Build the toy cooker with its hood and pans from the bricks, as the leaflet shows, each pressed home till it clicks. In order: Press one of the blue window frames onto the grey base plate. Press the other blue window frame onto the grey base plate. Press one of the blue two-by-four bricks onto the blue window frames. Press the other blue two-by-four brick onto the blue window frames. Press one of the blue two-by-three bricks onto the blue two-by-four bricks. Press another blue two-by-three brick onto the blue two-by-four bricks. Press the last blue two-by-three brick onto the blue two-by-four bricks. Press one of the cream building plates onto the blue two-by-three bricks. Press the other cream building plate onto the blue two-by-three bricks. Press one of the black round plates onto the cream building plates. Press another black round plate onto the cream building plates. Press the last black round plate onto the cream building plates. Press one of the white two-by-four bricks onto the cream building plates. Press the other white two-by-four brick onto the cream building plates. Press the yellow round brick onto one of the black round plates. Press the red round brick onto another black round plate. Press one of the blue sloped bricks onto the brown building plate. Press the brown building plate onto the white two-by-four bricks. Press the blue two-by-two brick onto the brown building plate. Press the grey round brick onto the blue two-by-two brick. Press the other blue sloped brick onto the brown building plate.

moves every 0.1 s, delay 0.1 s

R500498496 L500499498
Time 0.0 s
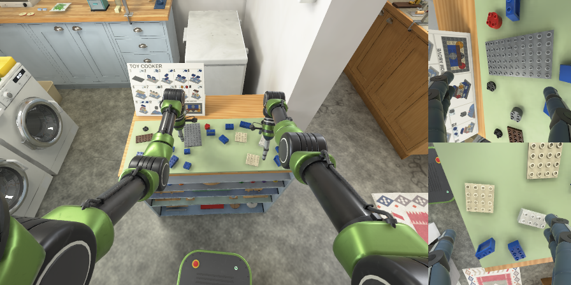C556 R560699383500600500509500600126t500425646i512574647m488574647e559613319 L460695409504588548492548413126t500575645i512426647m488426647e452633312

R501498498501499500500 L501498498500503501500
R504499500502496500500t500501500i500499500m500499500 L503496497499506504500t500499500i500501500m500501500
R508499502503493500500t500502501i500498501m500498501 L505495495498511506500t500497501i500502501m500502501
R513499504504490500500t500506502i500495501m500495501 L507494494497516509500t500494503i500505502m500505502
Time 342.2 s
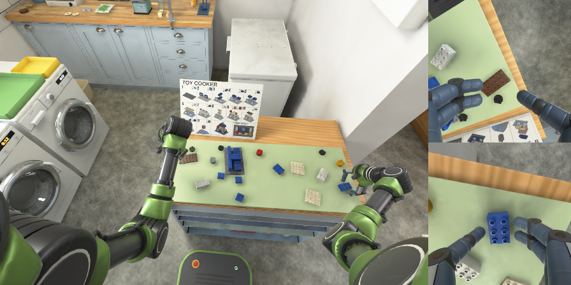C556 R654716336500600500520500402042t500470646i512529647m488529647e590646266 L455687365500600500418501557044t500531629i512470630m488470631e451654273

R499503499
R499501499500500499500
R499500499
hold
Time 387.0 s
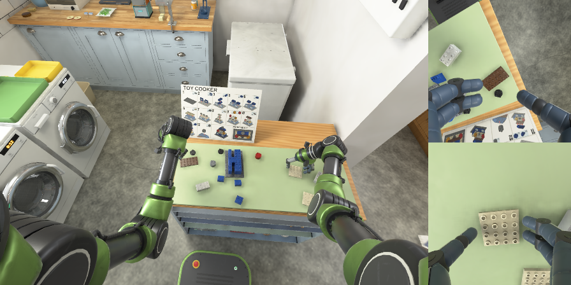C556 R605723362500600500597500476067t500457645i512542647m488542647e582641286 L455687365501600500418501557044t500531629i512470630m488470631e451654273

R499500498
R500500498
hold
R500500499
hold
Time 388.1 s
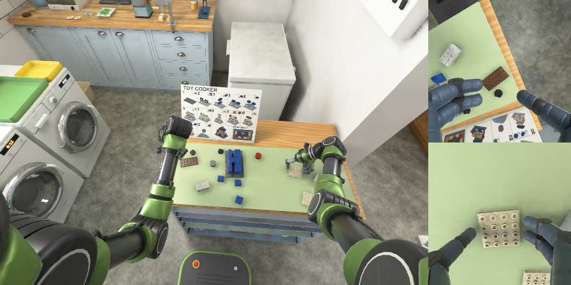C556 R605725362500600500597500476068t500457645i512542647m488542647e582640287 L455687365501600500418501557044t500531629i512470630m488470631e451654273

R500504500
hold
hold
hold
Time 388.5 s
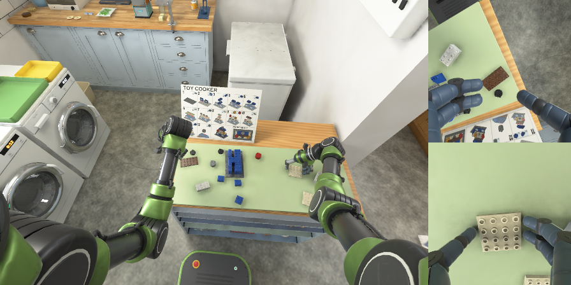C556 R605726363501600500597499477068t500457645i512542647m488542647e583639288 L455687365501600500418501557044t500531629i512470630m488470631e451654273

R500503498
R500504498
Ri500501500m500501500
hold
hold
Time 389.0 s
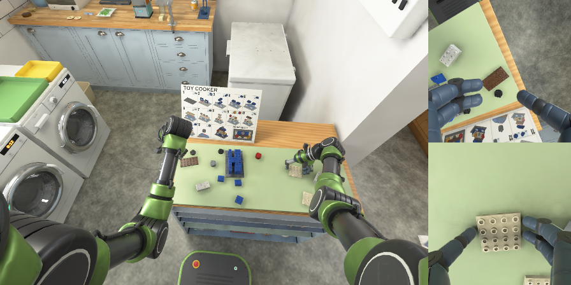C556 R606726363501600500597499477068t500457645i512542646m488542646e583639289 L455687365501600500418501557044t500531629i512470630m488470631e451654273

R499502498500500500500
R499500498i500502501m500502501
hold
hold
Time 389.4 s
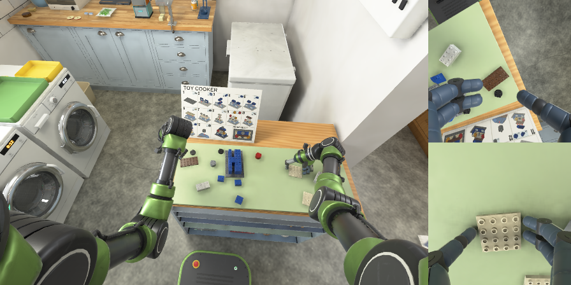C556 R605726363501600500597499477068t500457645i512542647m488542647e583639288 L455687365501600500418501557044t500531629i512470630m488470631e451654273

hold
Rt500504500i500497500m500497500
Rt500505500i500495500m500495500
Rt500505500
Rt500505500i500495500m500495500
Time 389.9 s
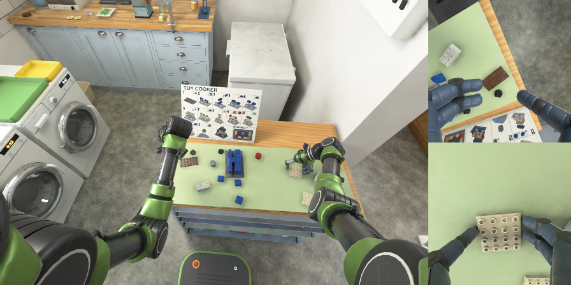C556 R605726363501600500597499477063t500460645i512540647m488540647e583639288 L455687365501600500418501557044t500531629i512470630m488470631e451654273

Rt500505500i500495500m500495500
Rt500501500i500495500m500495500
Rt500501500i500499500m500499500
Rt500503500i500498500m500498500
hold
Rt500504500
Ri500497499m500497499
R499501498500500500500
R499501499500500498500
R498502499499500497500
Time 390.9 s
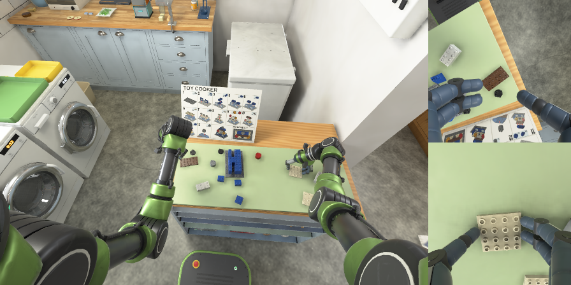C556 R605726363501600500597499477058t500463646i512538646m488538646e583639288 L455687365501600500418501557044t500531629i512470630m488470631e451654273

hold
R499502499
hold
hold
